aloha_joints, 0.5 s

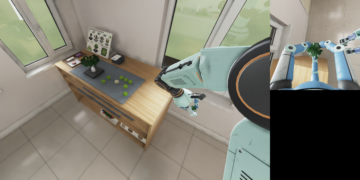R joints -25 22 112 -45 70 -80, 415 19 1081, 4 -69 -72, -65 53 -54, 29, tips 0 -21 146, 19 11 146, -22 12 146. Torso joints 320. Base. Head 15 48. Camera 45 230 1570, 65 17 -74, 26 -97 0
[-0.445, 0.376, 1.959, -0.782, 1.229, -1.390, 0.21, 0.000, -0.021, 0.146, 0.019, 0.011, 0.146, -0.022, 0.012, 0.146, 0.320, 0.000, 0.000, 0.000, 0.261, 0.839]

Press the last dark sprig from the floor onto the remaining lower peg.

[-0.444, 0.377, 1.959, -0.782, 1.228, -1.390, 0.10, 0.000, -0.015, 0.144, 0.016, 0.009, 0.145, -0.015, 0.006, 0.143, 0.320, -0.022, 0.065, -0.064, 0.261, 0.839]
